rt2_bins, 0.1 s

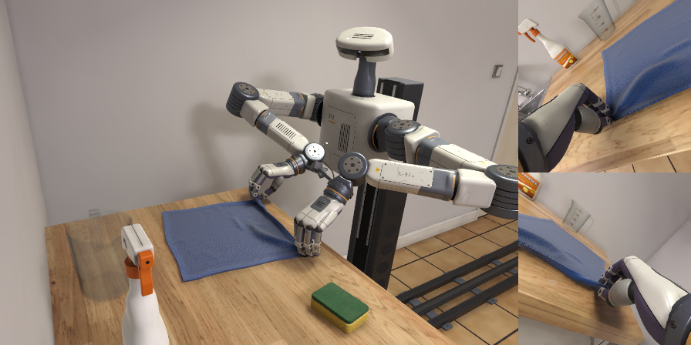R 461 67 26, 55 -1 -83, 83 -1 55, 0, tips 19 44 122, 22 61 126, 4 56 125, -12 53 121, -28 55 109. L 468 347 20, 8 1 -100, -98 -19 -8, 0, tips 15 -39 125, 21 -53 126, 3 -52 126, -13 -47 121, -28 -49 110. Camera 915 981 521, -41 -83 -38, -90 43 4

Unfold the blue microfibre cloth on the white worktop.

0 126 128 128 128 130 128 230 127 120 130 128 132 129 128 132 129 128 132 128 128 131 128 127 128 130 128 128 128 255 128 138 130 128 120 129 128 122 128 128 123 128 128 122 128
